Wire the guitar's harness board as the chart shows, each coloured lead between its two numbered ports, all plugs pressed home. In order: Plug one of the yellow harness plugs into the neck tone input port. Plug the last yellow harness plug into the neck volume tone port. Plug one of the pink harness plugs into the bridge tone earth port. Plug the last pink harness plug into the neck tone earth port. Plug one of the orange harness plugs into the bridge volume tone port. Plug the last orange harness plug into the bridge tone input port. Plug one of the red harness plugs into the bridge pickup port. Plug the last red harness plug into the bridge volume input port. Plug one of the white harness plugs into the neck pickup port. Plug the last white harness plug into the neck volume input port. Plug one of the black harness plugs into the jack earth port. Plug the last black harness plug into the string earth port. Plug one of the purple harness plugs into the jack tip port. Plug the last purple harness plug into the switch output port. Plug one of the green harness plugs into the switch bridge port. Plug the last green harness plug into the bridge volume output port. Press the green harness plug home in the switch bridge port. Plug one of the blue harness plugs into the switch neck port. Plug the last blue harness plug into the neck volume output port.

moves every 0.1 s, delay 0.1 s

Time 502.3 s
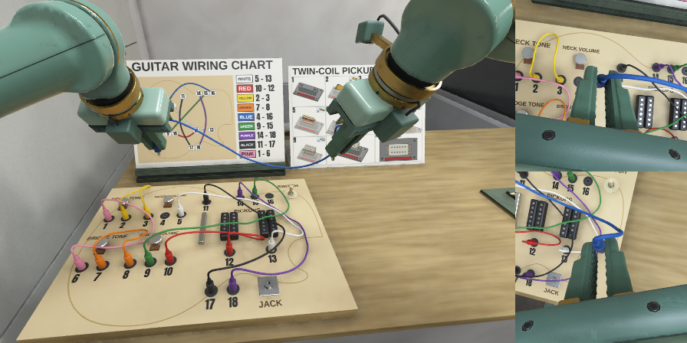C534 R533551337476587544588499548010e613515288 L457556351501582557600500498010e403533277 E488534

B500511498
hold
hold
hold
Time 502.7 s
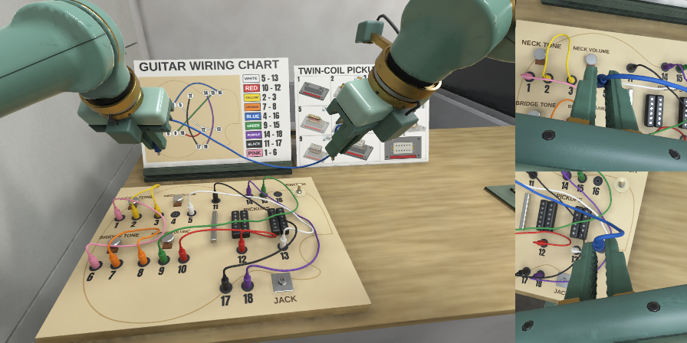C534 R533551337476587544588499548010e613515288 L457556351501582557600500498010e403533277 E488534

hold
hold
E501501
E514508
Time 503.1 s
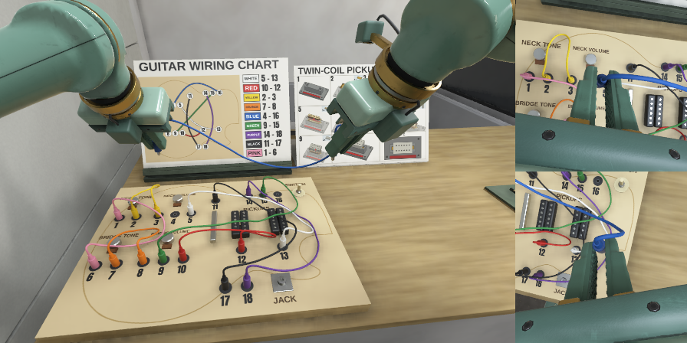C534 R533551337476587544588499548010e613516288 L457556351501582557600500498010e403533277 E488534

E534520
E549529
E546527
hold
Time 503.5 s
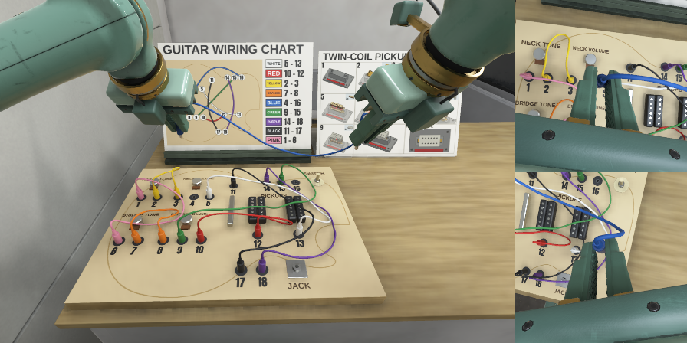C538 R545549333481587546592499539010e619514276 L471554356507582557599500488010e408532288 E494538

hold
hold
hold
hold
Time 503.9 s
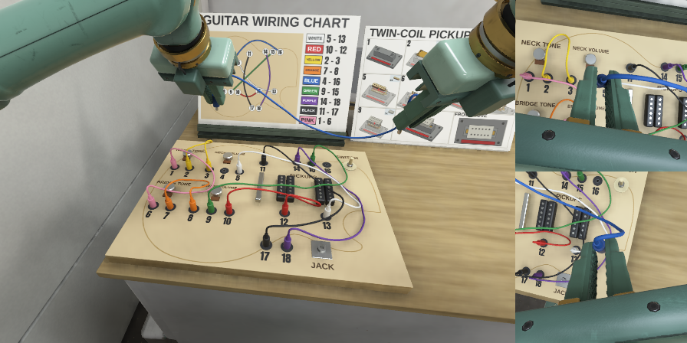C541 R555548329486587548596499529010e623513264 L484553359513582556597500478010e415531298 E500541

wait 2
L500503500
L500507500500499500500
L500512500
L500517501500499500500
